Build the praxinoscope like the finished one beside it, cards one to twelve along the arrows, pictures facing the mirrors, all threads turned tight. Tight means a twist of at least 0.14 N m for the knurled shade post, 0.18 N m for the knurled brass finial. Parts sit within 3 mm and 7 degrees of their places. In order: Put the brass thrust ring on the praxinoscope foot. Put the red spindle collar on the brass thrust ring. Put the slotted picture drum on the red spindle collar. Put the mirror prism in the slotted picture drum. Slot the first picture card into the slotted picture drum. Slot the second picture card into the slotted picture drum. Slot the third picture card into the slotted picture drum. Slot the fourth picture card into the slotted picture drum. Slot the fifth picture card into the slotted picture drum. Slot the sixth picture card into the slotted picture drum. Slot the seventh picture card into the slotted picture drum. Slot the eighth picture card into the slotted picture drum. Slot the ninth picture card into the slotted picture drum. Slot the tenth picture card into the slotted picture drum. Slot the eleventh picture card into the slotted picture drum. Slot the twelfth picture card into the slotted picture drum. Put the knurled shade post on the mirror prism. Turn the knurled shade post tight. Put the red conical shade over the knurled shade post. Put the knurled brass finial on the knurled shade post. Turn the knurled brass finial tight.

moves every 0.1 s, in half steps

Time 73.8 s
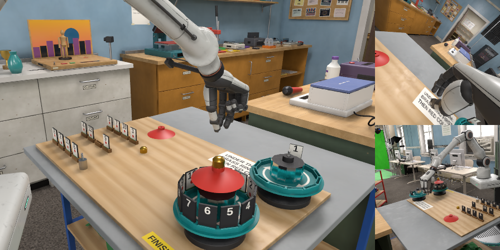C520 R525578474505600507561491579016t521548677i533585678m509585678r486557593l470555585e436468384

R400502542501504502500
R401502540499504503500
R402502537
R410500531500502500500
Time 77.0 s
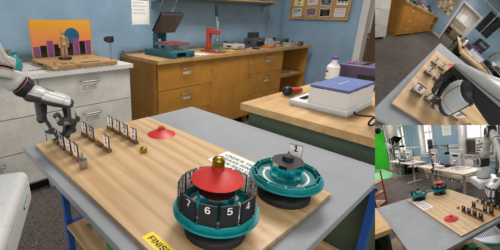C520 R392598497506600506574492566016t521548677i533585678m509585678r486557593l470555585e384464396

R501500497
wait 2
Rt500504500i500496500m500496500
Rt500505500i500495500m500495500
Rt500505500i500494500m500495500
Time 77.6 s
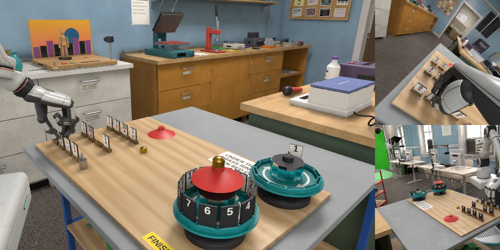C520 R392598497506600506574492566008t521552677i534581678m509581678r486557593l470555585e384464396

Rt500505500i500494500m500495500
Rt500505500i500494500m500495500
Rt500505500i500495500m500495500
Rt500503499i500498499m500499499l500500499
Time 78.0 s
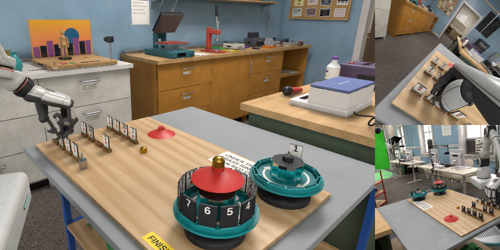C520 R392598497506600506574492566001t521554678i534576679m509576679r486557593l470555585e384464396

Rt501507497i499497498m499498498r500501498l500500497
Rt501511496i499496498m499497498r500500496l501500496
Rm499496498r500500496l501501496
R502492499i499494498m500495498r500500496l501501496
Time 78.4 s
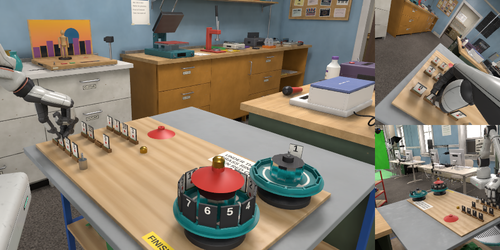C520 R392598497506600506574492566000t521556676i534577678m509577678r486557589l470556580e384464396

R502474499r500501496l501501496
R502454499r500501496
R502434499500502500500r500501496l500501497
R513424495
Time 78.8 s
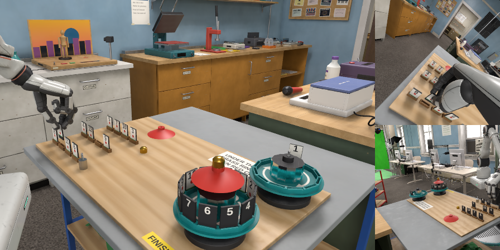C520 R393587497506600506575491566000t521555677i534576678m509577678r486558584l470558576e385461391

R542430485500502500500r500501496l500501497
R573448476500504500500
R594468469r500501497l500501497
R600484467498504501500
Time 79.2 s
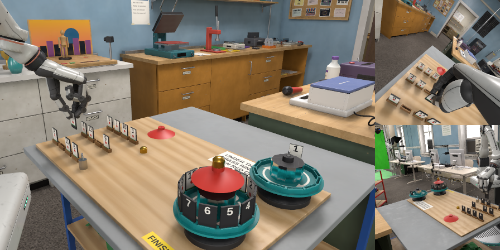C520 R409577491506600506576492564000t521556677i534576678m509577678r486559580l469559573e391456380

R603488465i498495498r499502499l500501499
R604488467500504500500
R602488466501506497500
R600486467501506497500
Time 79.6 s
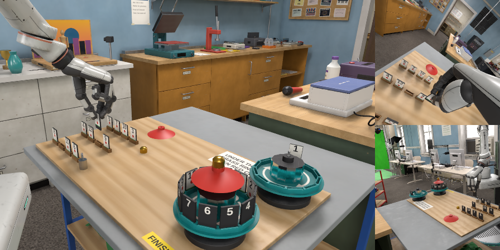C520 R432575484506600505578492562000t521556677i533576678m509577678r486560580l469559572e396454373

R602486466
R602486466499504498500
R603488465499506498500
R600488467
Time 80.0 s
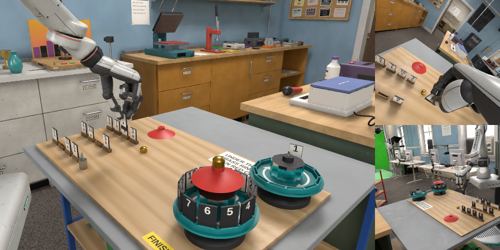C520 R454572477505600505580493560000t521556677i533576678m509577678r486560580l469559572e400453369

R600486467501504497500
R603486468501506497500
R604486467
R600486467499504498500
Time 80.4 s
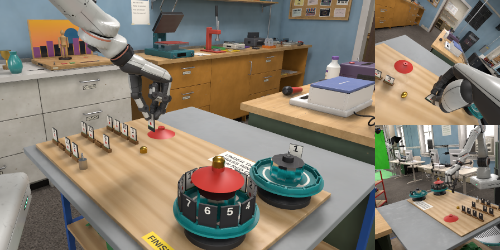C520 R477570470506600505582493557000t521556676i533576678m509577678r486560580l469559572e404453368

R600486467499506498500
R602486466501506497500
R602486466501504497500
R602486466501504497500
